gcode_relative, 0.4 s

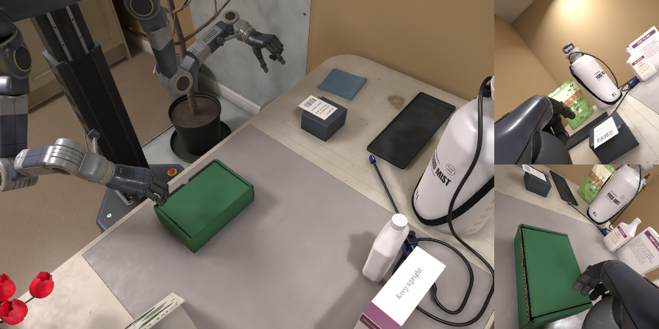R 487 -124 916, 5 7 -100, 60 79 9, 59, tips 15 10 125, 21 84 125, 4 84 125, -12 84 122, -27 87 109. L 324 515 913, 67 3 -74, -74 -4 -67, 66, tips 15 8 124, 17 -101 125, 6 -46 88, -11 -43 91, -22 -47 95. Base. Camera 1121 -295 1719, -50 41 -76, 68 73 -6

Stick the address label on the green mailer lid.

T1 G91 G1 X0.0 Y0.0 Z0.0 A0.0 B0.0 C0.0 S58.9
T2 G91 G1 X0.0 Y0.0 Z0.0 A0.0 B0.0 C0.0 S71.9
T2 M100 (middle) -0.2 0.6 -2.1
T2 M100 (ring) 0.4 -1.7 -4.9
T2 M100 (little) -0.5 -1.3 -8.4
